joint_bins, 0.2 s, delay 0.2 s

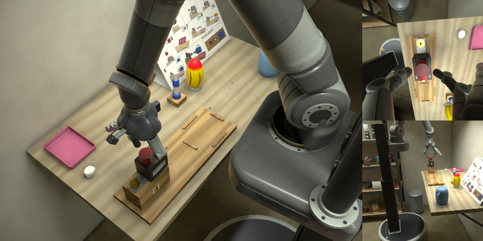R joints -33 26 -14 133 9 25 14, 420 129 224, 1 0 -100, 97 -25 1, 52, tips 0 -39 175, 30 124 157, 0 37 178, -30 121 160. Torso joints 985. Base. Camera 2 567 1056, 36 -53 -77, -85 -52 -3

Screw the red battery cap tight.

146 127 148 128 104 127 70 87 128 128 128 128 128 128 128 128 128 128 128 128 128 128 128 128
